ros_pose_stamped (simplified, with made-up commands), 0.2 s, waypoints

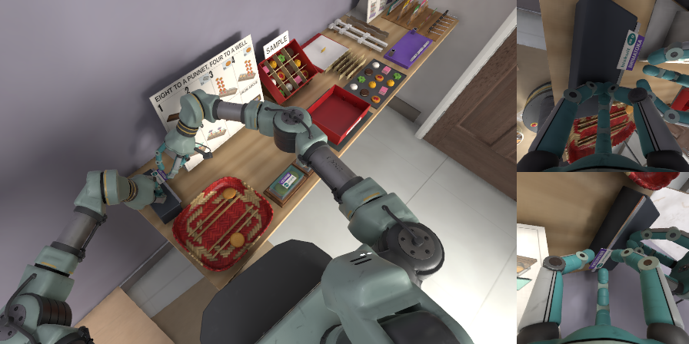R 643 -18 90, -2 58 -82, -5 82 58, 29, tips 0 -23 147, 19 11 147, -19 11 147. L 596 49 74, 17 -42 -89, 72 -56 41, 0, tips 0 8 147, 4 -1 146, -7 -1 147. Base. Camera 109 100 873, 38 -37 -85, -63 -77 5
right_pose: {position: {x: 0.6431, y: -0.0178, z: 0.0904}, orientation: {x: 0.028, y: -0.953, z: -0.302, w: 0.001}}
right_gripper: {position: 0.0292}
right_thumb: {thumb_x: 0.0000, thumb_y: -0.0230, thumb_z: 0.1470}
right_index: {index_x: 0.0193, index_y: 0.0114, index_z: 0.1470}
right_middle: {middle_x: -0.0191, middle_y: 0.0115, middle_z: 0.1471}
left_pose: {position: {x: 0.5960, y: 0.0494, z: 0.0743}, orientation: {x: 0.883, y: 0.406, z: -0.011, w: 0.235}}
left_gripper: {position: 0.0000}
left_thumb: {thumb_x: 0.0000, thumb_y: 0.0078, thumb_z: 0.1465}
left_index: {index_x: 0.0043, index_y: -0.0015, index_z: 0.1458}
left_middle: {middle_x: -0.0065, middle_y: -0.0014, middle_z: 0.1466}
base: {forward: 0.0000, left: 0.0000, turn_left: 0.000}

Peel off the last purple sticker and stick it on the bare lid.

right_pose: {position: {x: 0.6438, y: -0.0178, z: 0.0898}, orientation: {x: 0.028, y: -0.953, z: -0.302, w: 0.002}}
right_gripper: {position: 0.0293}
right_thumb: {thumb_x: 0.0000, thumb_y: -0.0225, thumb_z: 0.1470}
right_index: {index_x: 0.0187, index_y: 0.0109, index_z: 0.1469}
right_middle: {middle_x: -0.0186, middle_y: 0.0110, middle_z: 0.1470}
left_pose: {position: {x: 0.5969, y: 0.0488, z: 0.0670}, orientation: {x: 0.884, y: 0.406, z: -0.010, w: 0.233}}
left_gripper: {position: 0.0401}
left_thumb: {thumb_x: 0.0000, thumb_y: -0.0195, thumb_z: 0.1280}
left_index: {index_x: -0.0282, index_y: 0.0165, index_z: 0.1162}
left_middle: {middle_x: 0.0279, middle_y: 0.0161, middle_z: 0.1161}
